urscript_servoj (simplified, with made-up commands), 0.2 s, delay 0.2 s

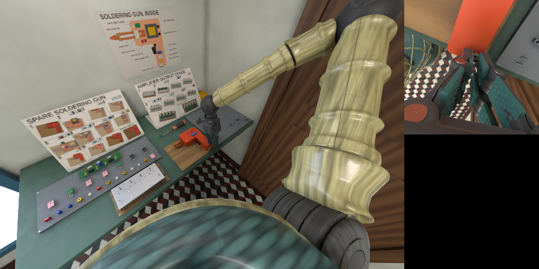R joints 139 47 22 128 -74 -57 -147, 534 -309 873, -13 -6 -99, 38 -93 0, 8. Torso joints 605. Base. Head -27 47. Camera 121 -36 1454, 61 -30 -73, -45 -89 0
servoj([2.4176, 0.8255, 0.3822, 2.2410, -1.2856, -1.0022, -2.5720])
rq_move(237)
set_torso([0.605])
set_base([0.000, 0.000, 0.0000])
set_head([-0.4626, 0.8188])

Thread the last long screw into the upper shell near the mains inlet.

servoj([2.4587, 0.7915, 0.3037, 2.2385, -1.1625, -0.8455, -1.7749])
rq_move(255)
set_torso([0.607])
set_base([0.000, 0.000, 0.0004])
set_head([-0.4603, 0.8179])
